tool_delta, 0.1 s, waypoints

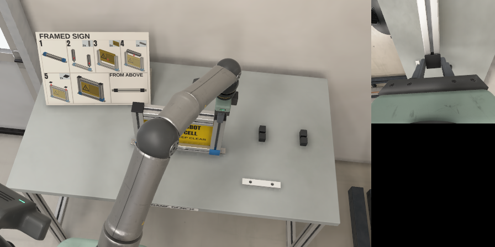R 146 1220 817, 0 100 0, 10 0 99, 39. Camera 1475, 2 84 54, 100 -2 0

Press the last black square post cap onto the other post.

R500500505501500501490
